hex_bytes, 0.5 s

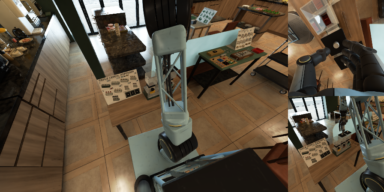R 180 546 762, 0 100 5, 10 -5 99, 36, tips 0 -30 175, 30 28 178, 0 29 178, -30 28 178. Base. Camera 937, 0 80 60, 100 0 0

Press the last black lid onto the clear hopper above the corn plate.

800800800800800800C3A800800800800800800800800800800800800A608007FB
